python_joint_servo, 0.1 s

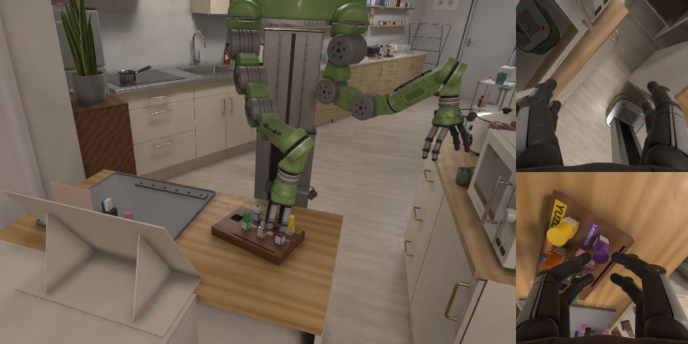R joints -19 50 2 45 127 125 154, 642 -47 97, 0 -17 -98, 100 0 0, 29, tips 19 -23 146, 18 22 146, -18 20 146, -18 -21 146. L joints 45 -16 85 60 70 -159 141, 390 510 253, 15 15 -98, 46 -89 -6, 126, tips 18 74 147, 18 -74 147, -18 -74 147, -18 74 147. Torso joints 800. Base. Camera 1491 -74 672, -90 -3 -43, -5 100 4
right.servo_j([-0.332, 0.880, 0.031, 0.783, 2.214, 2.176, 2.682])
right.gripper.move(0.029)
right.move_thumb(0.019, -0.023, 0.146)
right.move_index(0.018, 0.022, 0.146)
right.move_middle(-0.018, 0.020, 0.146)
right.move_ring(-0.018, -0.021, 0.146)
left.servo_j([0.792, -0.273, 1.475, 1.047, 1.221, -2.776, 2.468])
left.gripper.move(0.126)
left.move_thumb(0.018, 0.074, 0.147)
left.move_index(0.018, -0.074, 0.147)
left.move_middle(-0.018, -0.074, 0.147)
left.move_ring(-0.018, 0.074, 0.147)
torso.move(0.800)
base.move(0.000, 0.000, 0.000)

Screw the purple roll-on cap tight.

right.servo_j([-0.334, 0.884, 0.028, 0.778, 2.216, 2.172, 2.682])
right.gripper.move(0.037)
right.move_thumb(0.019, -0.024, 0.146)
right.move_index(0.018, 0.027, 0.147)
right.move_middle(-0.018, 0.025, 0.147)
right.move_ring(-0.018, -0.024, 0.146)
left.servo_j([0.794, -0.268, 1.470, 1.046, 1.220, -2.774, 2.465])
